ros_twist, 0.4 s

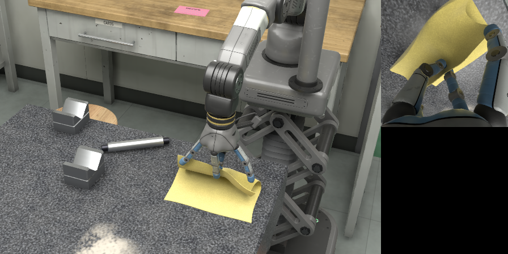R 57 521 886, 0 -1 -100, -1 100 -1, 0, tips 0 -6 125, 75 0 122, 0 5 128, -82 0 119. Camera -209 1466 1650, 28 -79 -55, -94 -35 3

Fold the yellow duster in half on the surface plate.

twist: {linear: {x: 0.000, y: 0.092, z: -0.080}, angular: {x: 0.22, y: -0.01, z: 0.00}}
gripper: {position: 0.000}
thumb: {thumb_x: 0.000, thumb_y: 0.000, thumb_z: 0.000}
index: {index_x: 0.000, index_y: 0.000, index_z: 0.000}
middle: {middle_x: 0.000, middle_y: 0.000, middle_z: 0.000}
ring: {ring_x: 0.000, ring_y: 0.000, ring_z: 0.000}
